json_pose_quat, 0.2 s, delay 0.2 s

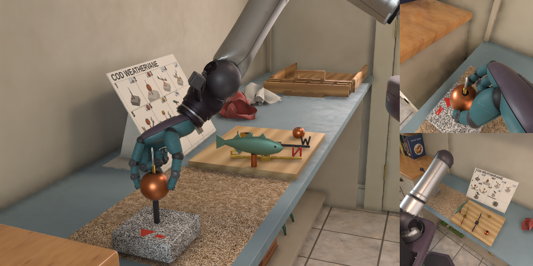R 656 166 925, 9 49 -86, 98 -18 0, 31, tips 16 14 125, 15 76 125, 6 45 63, -10 42 56, -22 41 51. Base. Camera 557 988 1257, 1 -96 -28, -100 0 -3
{"arm": {"position": [0.656, 0.166, 0.925], "rotation": [0.167, -0.741, -0.619, -0.199], "gripper": 0.031, "thumb": [0.016, 0.014, 0.125], "index": [0.015, 0.076, 0.125], "middle": [0.006, 0.045, 0.063], "ring": [-0.010, 0.042, 0.056], "little": [-0.022, 0.041, 0.051]}, "base": [0.000, 0.000, 0.000]}

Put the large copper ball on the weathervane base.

{"arm": {"position": [0.656, 0.166, 0.877], "rotation": [0.167, -0.742, -0.618, -0.200], "gripper": 0.016, "thumb": [0.015, 0.035, 0.121], "index": [0.017, 0.055, 0.121], "ring": [-0.010, 0.043, 0.056], "little": [-0.022, 0.042, 0.051]}}
